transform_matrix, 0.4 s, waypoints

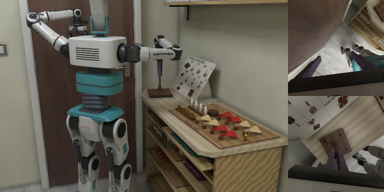R 536 -193 1006, 0 -1 -100, -100 1 0, 12. L 263 326 1198, 0 0 -100, 0 -100 0, 128. Base. Camera -1441 -1078 1492, 85 44 -29, 46 -89 -1
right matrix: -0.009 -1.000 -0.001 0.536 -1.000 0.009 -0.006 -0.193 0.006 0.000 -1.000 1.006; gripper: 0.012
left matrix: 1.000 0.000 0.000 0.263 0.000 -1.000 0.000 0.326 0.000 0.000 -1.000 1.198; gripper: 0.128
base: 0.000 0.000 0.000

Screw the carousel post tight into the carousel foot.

right matrix: -0.223 -0.975 -0.002 0.536 -0.975 0.223 -0.006 -0.193 0.006 0.001 -1.000 1.007; gripper: 0.024
